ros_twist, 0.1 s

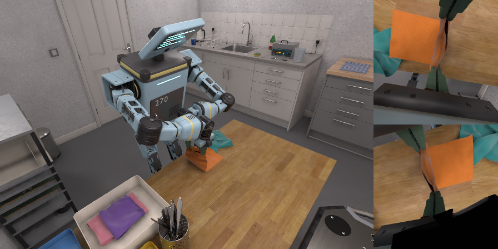R 384 -16 889, -10 6 -99, 5 100 5, 2. L 268 -17 877, 8 0 -100, -5 -100 0, 2. Base. Camera 957 -693 1651, -60 59 -54, 72 70 -4

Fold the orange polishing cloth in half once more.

right_twist: {linear: {x: 0.005, y: 0.108, z: -0.021}, angular: {x: 0.00, y: 0.00, z: 0.00}}
right_gripper: {position: 0.000}
left_twist: {linear: {x: 0.009, y: 0.088, z: -0.015}, angular: {x: 0.00, y: 0.00, z: 0.00}}
left_gripper: {position: 0.000}
cmd_vel: {linear: {x: 0.000, y: 0.000}, angular: {z: 0.00}}
